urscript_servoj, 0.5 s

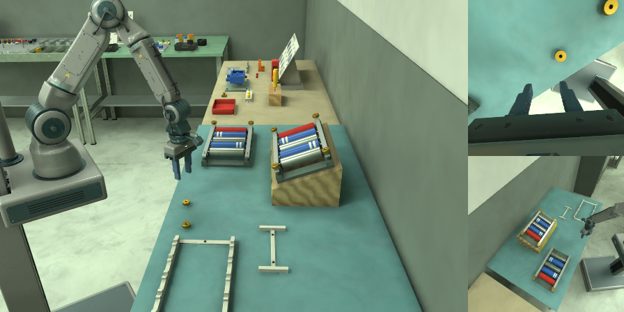R joints -5 34 -35 127 40 30 5, 422 -160 947, 0 0 -100, -91 -41 0, 45. Torso joints 613. Base. Camera -36 -1312 1637, 44 77 -46, 86 -51 -3
servoj([-0.0947, 0.6019, -0.6046, 2.2099, 0.7000, 0.5286, 0.0917])
rq_move(151)
set_torso([0.613])
set_base([0.000, 0.000, 0.0000])

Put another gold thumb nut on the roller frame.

servoj([0.3413, 0.5856, -0.4146, 2.1580, 0.4946, 0.4946, -0.7536])
set_base([0.000, 0.000, -0.0002])
